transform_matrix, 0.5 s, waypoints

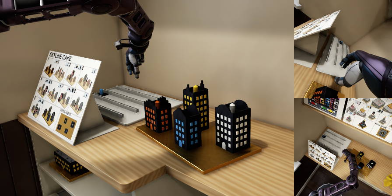R 316 -593 212, 8 -5 -100, 99 9 7, 34, tips 13 16 104, 20 63 105, 6 62 105, -8 34 56, -18 33 50. Base. Camera -797 -377 486, 93 -21 -31, -24 -97 -8
matrix: -0.089 0.993 0.078 0.316 0.994 0.094 -0.055 -0.593 -0.062 0.072 -0.995 0.212; gripper: 0.034; thumb: 0.013 0.016 0.104; index: 0.020 0.063 0.105; middle: 0.006 0.062 0.105; ring: -0.008 0.034 0.056; little: -0.018 0.033 0.050
base: 0.000 0.000 0.000

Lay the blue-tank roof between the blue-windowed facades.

matrix: -0.208 0.976 0.069 0.350 0.975 0.213 -0.059 -0.597 -0.072 0.055 -0.996 0.211; index: 0.019 0.063 0.105; middle: 0.006 0.063 0.105; ring: -0.008 0.034 0.055; little: -0.018 0.033 0.049
